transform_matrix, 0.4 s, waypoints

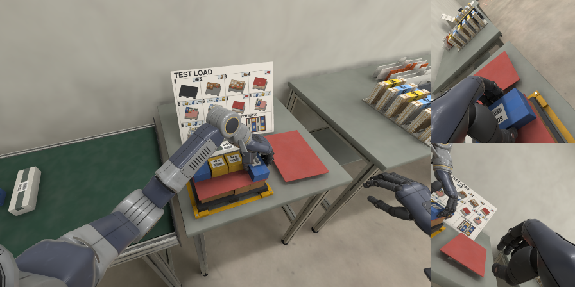R 430 -361 172, 64 30 -71, 64 30 71, 23, tips 15 28 125, 21 65 126, 4 65 125, -12 66 121, -28 67 110. L 533 -73 107, 1 0 -100, -40 91 -1, 50, tips 15 -14 124, 21 -79 126, 4 -79 125, -12 -79 122, -28 -78 109. Base. Camera 111 9 644, 68 9 -73, 12 -99 0
right matrix: -0.428 0.640 0.638 0.430 0.904 0.301 0.304 -0.361 0.002 0.707 -0.707 0.172; gripper: 0.023; thumb: 0.015 0.028 0.125; index: 0.021 0.065 0.126; middle: 0.004 0.065 0.125; ring: -0.012 0.066 0.121; little: -0.028 0.067 0.110
left matrix: -0.914 -0.405 0.009 0.533 -0.405 0.914 -0.005 -0.073 -0.007 -0.008 -1.000 0.107; gripper: 0.050; thumb: 0.015 -0.014 0.124; index: 0.021 -0.079 0.126; middle: 0.004 -0.079 0.125; ring: -0.012 -0.079 0.122; little: -0.028 -0.078 0.109
base: 0.000 0.000 0.000

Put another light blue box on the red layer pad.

right matrix: -0.428 0.640 0.638 0.431 0.904 0.302 0.304 -0.361 0.002 0.706 -0.708 0.172
left matrix: -0.915 -0.405 0.004 0.533 -0.405 0.915 -0.001 -0.073 -0.004 -0.003 -1.000 0.103; gripper: 0.060; thumb: 0.015 -0.007 0.124; index: 0.021 -0.086 0.126; middle: 0.004 -0.086 0.125; ring: -0.013 -0.086 0.122; little: -0.028 -0.085 0.109
